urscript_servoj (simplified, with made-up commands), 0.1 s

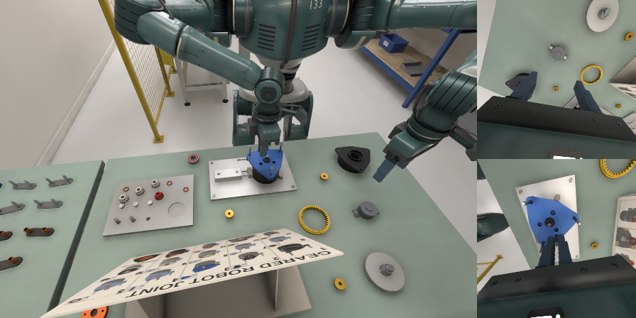R joints 108 24 -116 111 -81 67 -21, 390 -69 138, 1 0 -100, 98 21 0, 8. L joints 110 44 -116 95 -76 78 -103, 489 234 187, -1 1 -100, 50 -86 -1, 73. Torso joints 457. Base. Camera 825 -118 605, -65 -3 -76, -4 100 -1
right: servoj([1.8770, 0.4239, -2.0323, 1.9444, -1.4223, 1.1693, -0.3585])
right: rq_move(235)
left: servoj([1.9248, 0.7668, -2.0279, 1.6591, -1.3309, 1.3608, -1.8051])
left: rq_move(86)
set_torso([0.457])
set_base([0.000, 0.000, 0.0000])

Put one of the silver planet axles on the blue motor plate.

right: servoj([1.8357, 0.4145, -2.0570, 1.9360, -1.4708, 1.1358, -0.3432])
right: rq_move(255)
left: servoj([1.9251, 0.7678, -2.0278, 1.6601, -1.3310, 1.3605, -1.8050])
set_base([0.000, 0.000, 0.0001])
